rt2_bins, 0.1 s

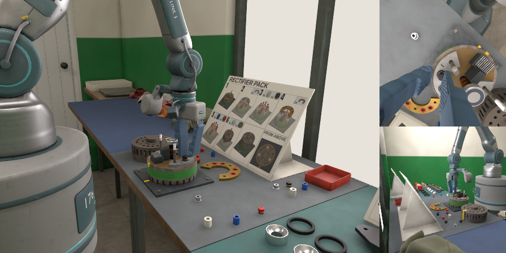R 399 173 96, 0 0 -100, -70 72 0, 21. Camera 328 -632 399, 10 96 -27, 99 -11 0

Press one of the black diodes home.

0 128 128 127 128 128 128 197
